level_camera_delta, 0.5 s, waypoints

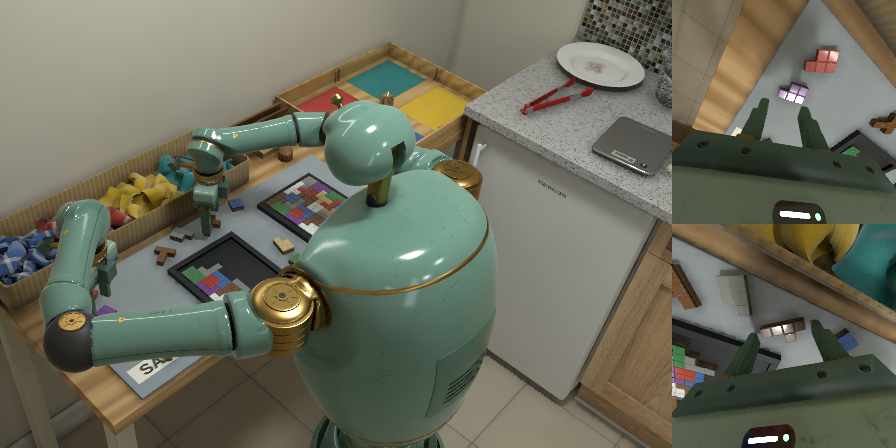R -196 1175 1306, 0 100 0, 9 0 100, 72. L -377 1129 990, 0 100 0, 32 0 95, 42. Base. Camera 1215, 6 67 74, 100 -9 0

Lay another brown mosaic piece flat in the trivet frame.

R501510500 L500500500 B500500500
